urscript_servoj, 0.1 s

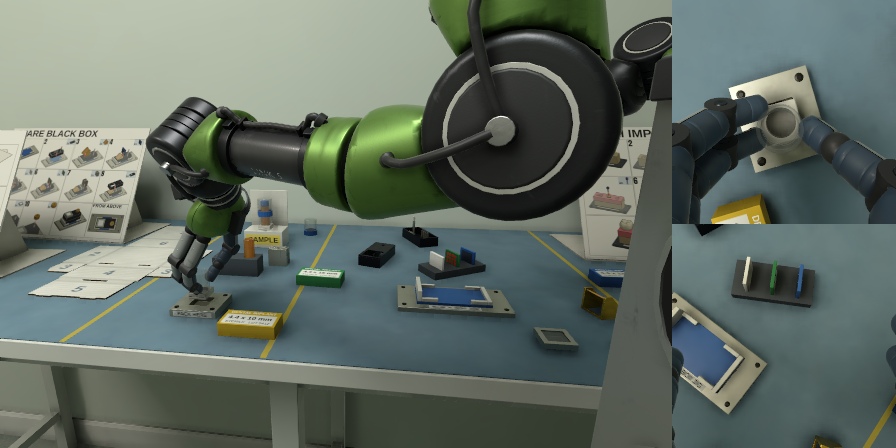R joints -22 -14 125 43 -91 67, 405 5 165, 50 30 -81, 63 -77 10, 126, tips 0 -75 146, 12 74 147, -12 74 147. L joints 60 -21 114 40 -71 82, 303 486 52, 15 36 -92, 91 -41 -1, 19, tips 0 18 145, 12 -18 147, -12 -18 146. Torso joints 756. Camera -231 228 279, 96 10 -25, 10 -100 0
servoj([-0.3791, -0.2477, 2.1870, 0.7549, -1.5876, 1.1621]) # right
rq_move(0) # right
set_thumb([0.000, -0.075, 0.146]) # right
set_index([0.012, 0.074, 0.147]) # right
set_middle([-0.012, 0.074, 0.147]) # right
servoj([1.0477, -0.3626, 1.9979, 0.6897, -1.2450, 1.4315]) # left
rq_move(217) # left
set_thumb([0.000, 0.018, 0.145]) # left
set_index([0.012, -0.018, 0.147]) # left
set_middle([-0.012, -0.018, 0.146]) # left
set_torso([0.756])

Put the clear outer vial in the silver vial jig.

servoj([-0.3796, -0.2476, 2.1871, 0.7541, -1.5875, 1.1624]) # right
servoj([1.0291, -0.3523, 1.9727, 0.6636, -1.2309, 1.4536]) # left
rq_move(248) # left
set_thumb([0.000, 0.010, 0.142]) # left
set_index([0.012, -0.013, 0.145]) # left
set_middle([-0.012, -0.012, 0.144]) # left
